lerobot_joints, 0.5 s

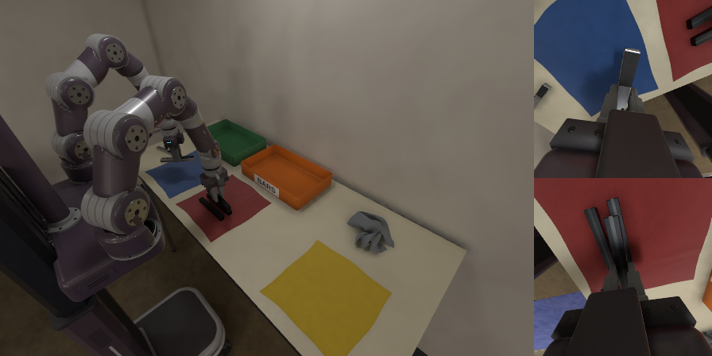R joints -27 27 41 89 -2 23 -58, 394 -21 76, 1 -1 -100, 100 -6 1, 19. L joints 13 20 29 110 0 21 -53, 380 265 134, 0 0 -100, -63 -77 0, 21. Torso joints 806. Base. Camera 41 -716 760, 52 59 -62, 73 -68 -3
{"right_j1.pos": -27.0, "right_j2.pos": 27.5, "right_j3.pos": 41.0, "right_j4.pos": 88.6, "right_j5.pos": -1.5, "right_j6.pos": 22.7, "right_j7.pos": -58.4, "right_grip.pos": 20, "left_j1.pos": 13.3, "left_j2.pos": 19.7, "left_j3.pos": 29.1, "left_j4.pos": 109.8, "left_j5.pos": 0.1, "left_j6.pos": 21.5, "left_j7.pos": -52.8, "left_grip.pos": 23, "t1.pos": 805.8, "forward.pos": 0.0, "left.pos": 0.0, "turn_left.pos": 0.0}

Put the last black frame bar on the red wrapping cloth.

{"right_j1.pos": -30.8, "right_j2.pos": 31.5, "right_j3.pos": 41.6, "right_j4.pos": 86.0, "right_j5.pos": -0.9, "right_j6.pos": 20.9, "right_j7.pos": -58.8, "right_grip.pos": 10, "left_j1.pos": 13.4, "left_j2.pos": 19.7, "left_j3.pos": 29.1, "left_j4.pos": 109.8, "left_j5.pos": 0.2, "left_j6.pos": 21.5, "left_j7.pos": -52.9, "left_grip.pos": 13, "t1.pos": 805.9, "forward.pos": 0.0, "left.pos": 0.0, "turn_left.pos": 0.0}
